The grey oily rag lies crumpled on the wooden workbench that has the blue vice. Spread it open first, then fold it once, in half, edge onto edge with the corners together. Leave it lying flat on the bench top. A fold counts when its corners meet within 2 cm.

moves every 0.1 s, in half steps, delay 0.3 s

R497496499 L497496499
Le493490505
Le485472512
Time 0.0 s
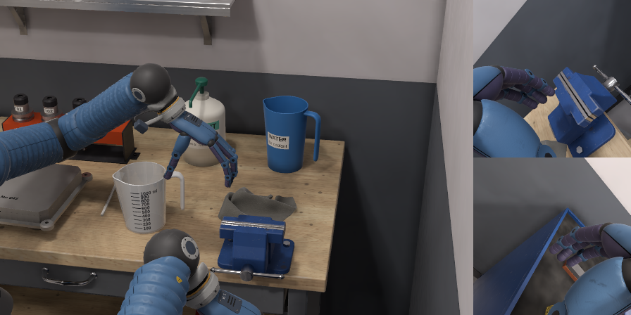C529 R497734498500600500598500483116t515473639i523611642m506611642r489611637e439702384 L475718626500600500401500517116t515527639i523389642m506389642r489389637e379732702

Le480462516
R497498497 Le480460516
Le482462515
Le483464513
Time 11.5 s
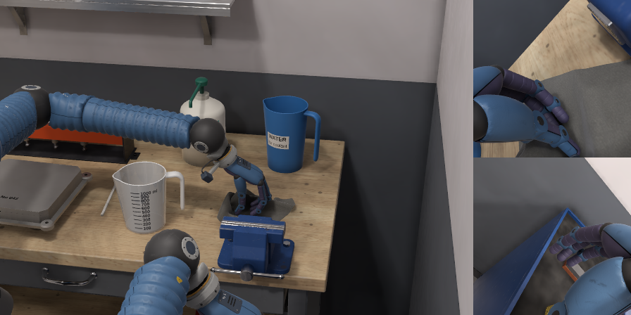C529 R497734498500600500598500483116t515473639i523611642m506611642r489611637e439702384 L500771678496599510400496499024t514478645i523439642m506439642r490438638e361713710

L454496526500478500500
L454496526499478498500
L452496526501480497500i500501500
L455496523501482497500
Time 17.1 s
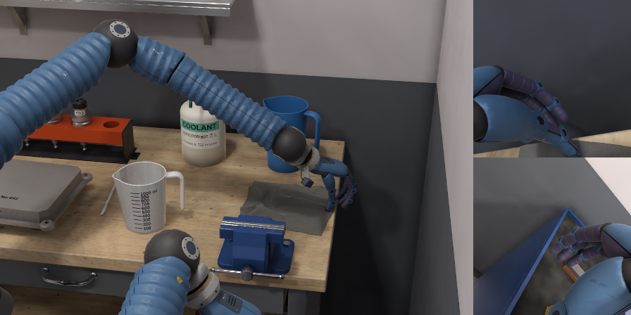C529 R498734498500600500598500483116t515473639i523611642m506611642r489611637e439702385 L559770682514599509406516469024t515479644i523439642m506439642r490438638e422662690

L492432496499498498500
R497496497 L476422494499490498500
L457436493498482501500t499501500
L437452492495474504500
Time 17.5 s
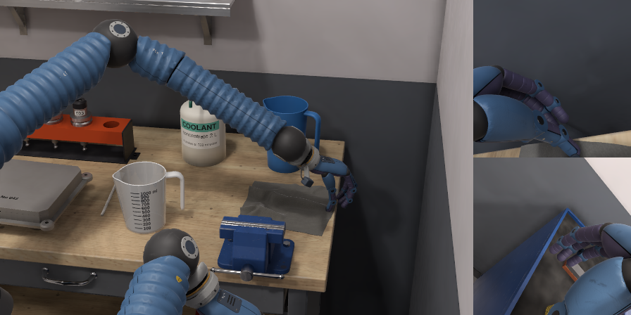C529 R497734498500600500598500483116t515473639i523611642m506611642r489611637e439702385 L559768682514599509406516469023t515478644i523439642m506439642r490438638e421662691

L426464490493468505500
L420470487493464505500
L420472487493464505500
L420472487493464505500
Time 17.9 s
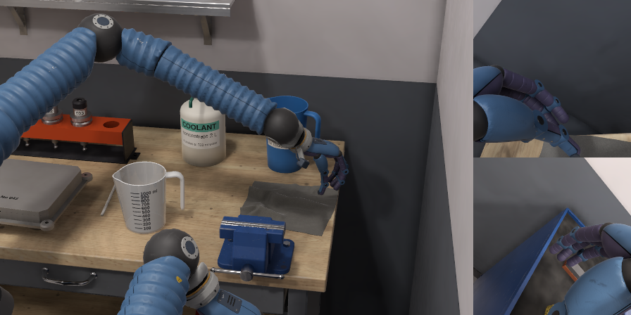C529 R497733498500600500599500483116t515473639i523611642m506611642r489611637e439702384 L551755681513599509411515457024t515478644i523439642m506439642r490438638e411661696

L419474488493464505500
L418478486494464507500
L416486487494464507500
L416494487494464507500
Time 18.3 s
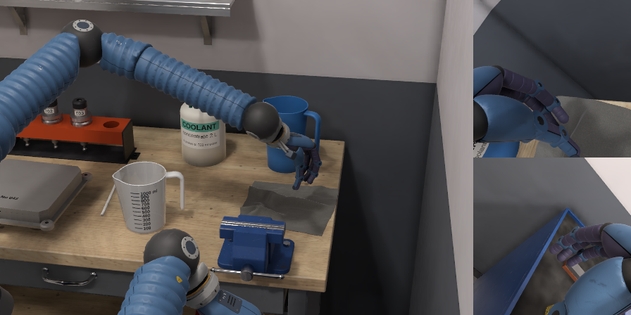C529 R497734498500600500599500483116t515473639i523611642m506611642r489611637e439702384 L534750678509599506425510435024t515478644i523439642m506439642r490438638e399667703

L416504487493464505500
L416510487491464505500
L419512488492466507500
L448506492496480506500
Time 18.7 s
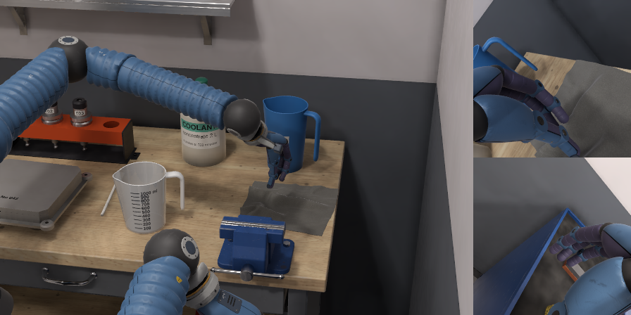C529 R497734498500600500599500483116t515473639i523611642m506611642r489611637e439702384 L517747675504600502445504417024t515478644i523439642m506439642r490438638e389681707

L479500495
Le506480500
hold
hold
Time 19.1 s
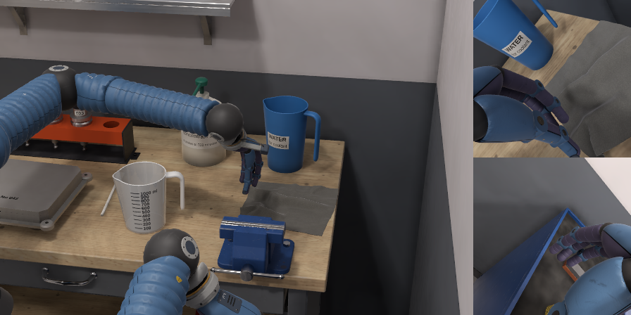C529 R497734498500600500598500483116t515473639i523611642m506611642r489611637e439702384 L502750673502600498464499407024t515478644i523439642m506439642r490438638e382699709

hold
hold
L494534517509498496500
L489570534517498494500
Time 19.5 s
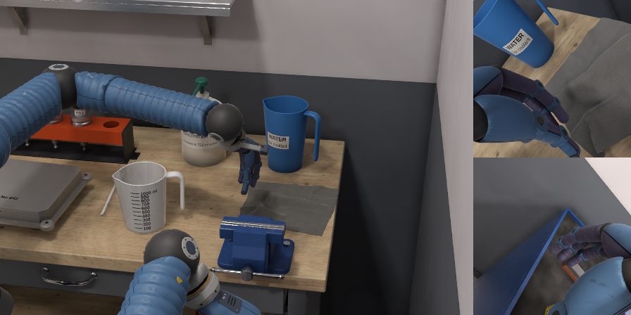C529 R497734498500600500598500483116t515473639i523611642m506611642r489611637e439702384 L502750673501600498464498407024t515478644i523439642m506439642r490438638e382698709

L488578530513500495500e487522500
L492560518507500497500
L496548506
L497538499
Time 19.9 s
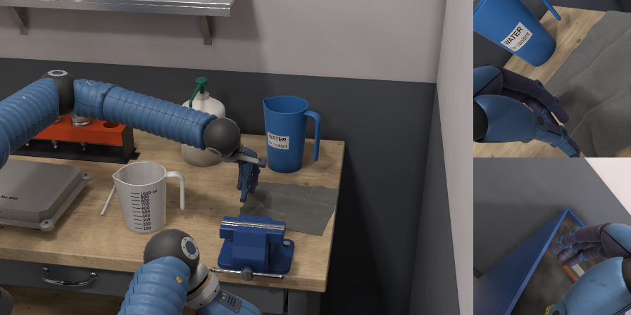C529 R497734498500600500598500483116t515473639i523611642m506611642r489611637e439702384 L501760678503600505465506406024t515478644i523439642m506439642r490438638e380702709

L497520497
L496504500
hold
hold
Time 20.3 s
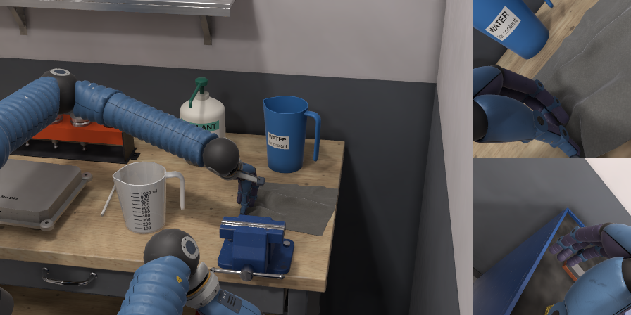C529 R497734498500600500599500483116t515473639i523611642m506611642r489611637e439702384 L501771679504600507465508407024t515478644i523439642m506439642r490438638e381701709

L478500493
L458502486
L449502483500502500500
L447502484
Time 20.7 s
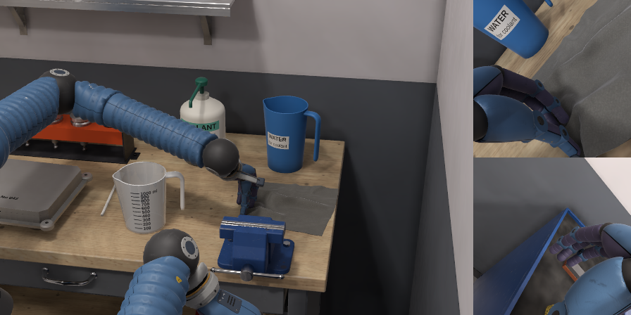C529 R497734498500600500599500483116t515473639i523611642m506611642r489611637e439702384 L501770679504600507465508407024t515478644i523439642m506439642r490438638e381701709

L449502485
L455502487e466532496
L469502490t499502500
Lt499503500
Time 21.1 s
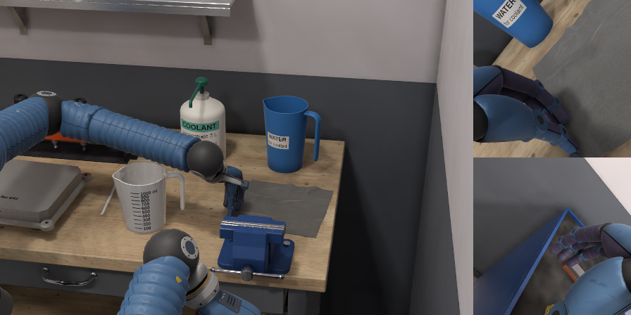C529 R497733498500600500598500483116t515473639i523611642m506611642r489611637e439702384 L491771676504600507465508407022t515477644i523439642m506439642r490438638e371716708

hold
hold
L497468499t498504500
L500436500
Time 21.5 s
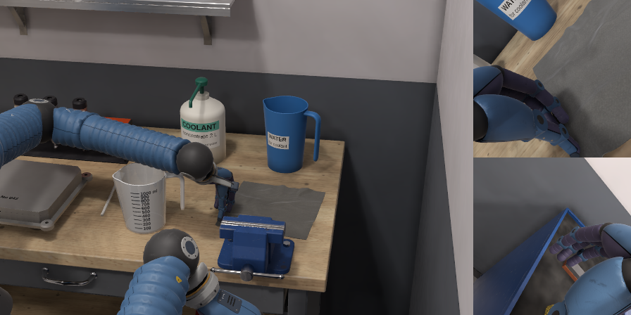C529 R497734498500600500598500483116t515473639i523611642m506611642r489611637e439702384 L486771675504600507465508407022t516476644i523439642m506439642r490438638e366721707

L515430511500500500500t500501500e520478503
L533446524498498501500t501499500e532462505
L554468542496498501500t501498500e543448505
L572486554493498503500e552430506
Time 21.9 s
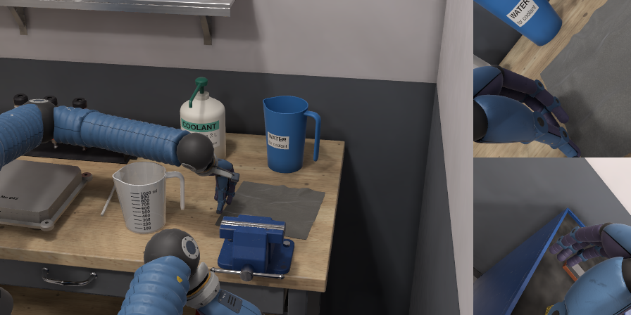C529 R497734498500600500599500483116t515473639i523611642m506611642r489611637e439702385 L487763675504600507465508407026t514480645i523439642m506439642r490438638e366721707

L580496560493496503500
L580496560493496503500
L578494560493498503500
L576494561494498502500e582338480
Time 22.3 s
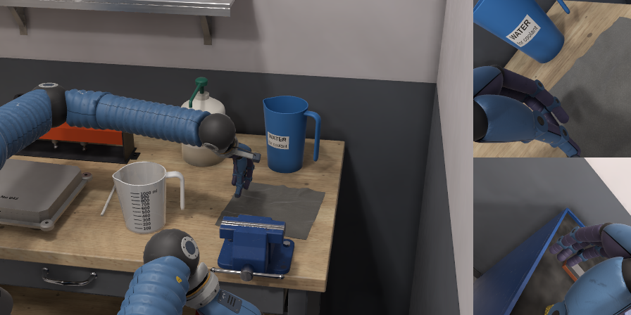C529 R497734498500600500598500483116t515473639i523611642m506611642r489611637e439702384 L500758685502600502466503406024t515478645i523439642m506439642r490438638e374710709

L578492560494496502500e592352466
L574492555494496502500e591392459
L549494533496498500500e563442470
Le527474486
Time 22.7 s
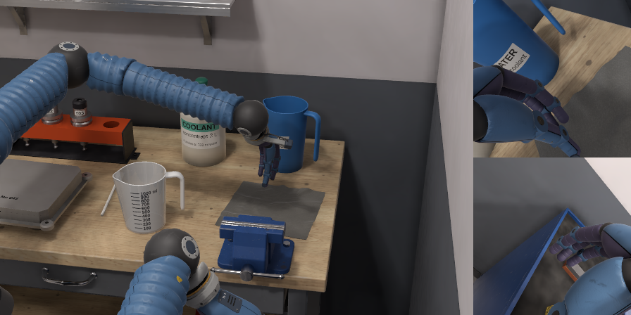C529 R497734498500600500599500483116t515473639i523611642m506611642r489611637e439702384 L517759698498600497468497405024t515478645i523439642m506439642r490438638e389682707

R496498500 L496498500
hold
L495496498
hold
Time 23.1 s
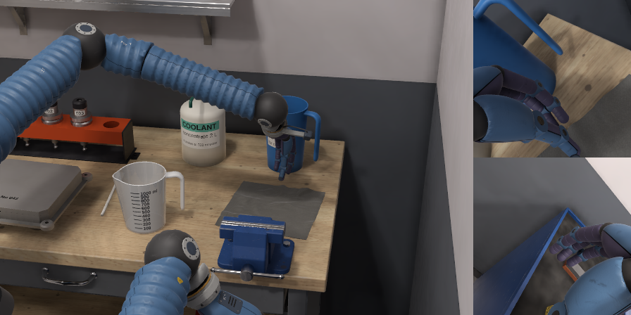C529 R498734498500600500598500483116t515473639i523611642m506611642r489611637e439702384 L526758704498600494470494405024t515478645i523439642m506439642r490438638e401668702

hold
hold
R497496497
hold
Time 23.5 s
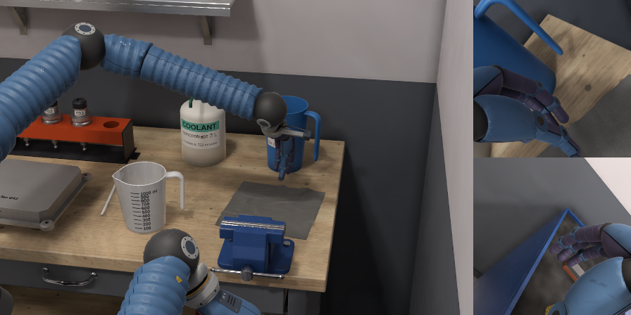C529 R497734498500600500598500483116t515473639i523611642m506611642r489611637e439702384 L526758704498600495470494405024t515478645i523439642m506439642r490438638e401668702

hold
hold
L496512501
R497498499 L498528505
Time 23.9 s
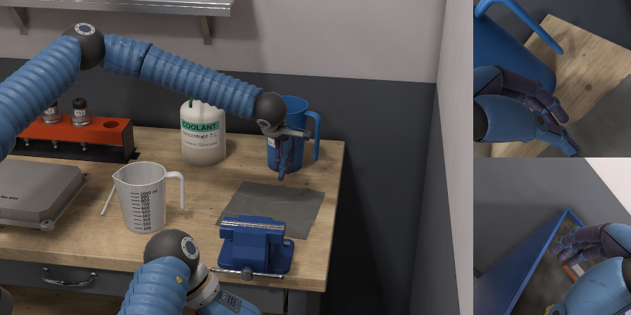C529 R497734498500600500599500483116t515473639i523611642m506611642r489611637e439702384 L526758704498600495470494405024t515478645i523439642m506439642r490438638e401668702

L498536507
L498534507500498500500
L498534505
L498530505
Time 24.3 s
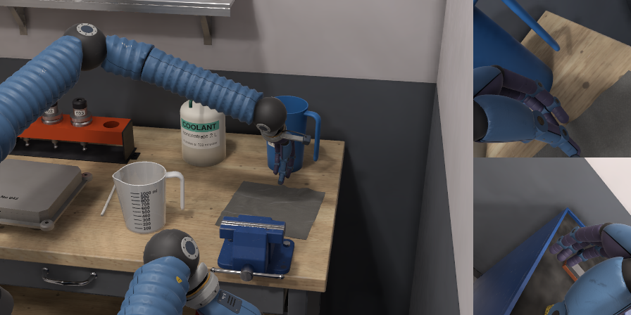C529 R497734498500600500598500483116t515473639i523611642m506611642r489611637e439702384 L526763705498600495470494405024t515478645i523439642m506439642r490438638e402668702

L497518503
hold
hold
Li500499500
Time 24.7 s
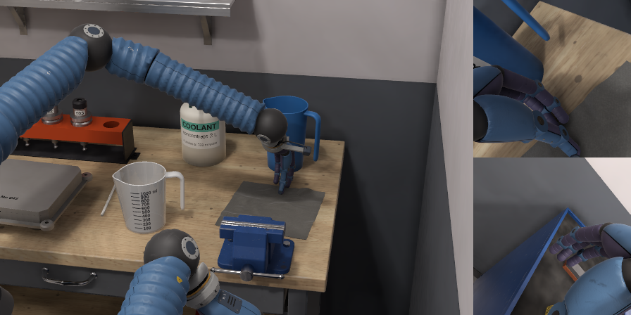C529 R497734498500600500598500483116t515473639i523611642m506611642r489611637e439702384 L526771707498600494471494405024t515478645i523439642m506439642r490438638e405668700

hold
L497498499
hold
L497498499
L496500500i500498501
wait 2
Lt500498500i500500501m500501500r500502500
Lt500495500i500504501m500504501r500505500
Lr500505500
Lt500495500i500505500m500505500r500505500
